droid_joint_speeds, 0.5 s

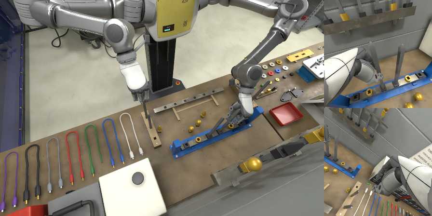R joints 102 99 -89 139 76 -65 68, 539 -332 1203, 0 0 -100, 100 0 0, 11, tips 15 31 134, 17 71 135, 7 47 80, -11 43 71. L joints 85 50 -98 106 40 -41 114, 709 37 1008, 1 -42 -91, -100 -3 0, 0, tips 17 -42 134, 18 -63 135, 7 -48 68, -11 -47 60. Torso joints 763. Base. Camera 879 -390 1727, -44 18 -88, 38 92 0

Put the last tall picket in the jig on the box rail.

[0.00, 0.00, 0.00, 0.00, 0.00, 0.00, 0.00, 0.89, 0.000, 0.000, 0.000, 0.000, 0.000, 0.000, 0.000, 0.000, 0.000, 0.000, 0.000, 0.000, -0.06, -0.02, 0.01, -0.02, -0.06, 0.00, 0.01, 1.00, 0.000, 0.000, 0.000, 0.000, 0.000, 0.000, 0.000, 0.000, 0.000, 0.000, 0.000, 0.000, 0.000, 0.000, 0.000, 0.000]
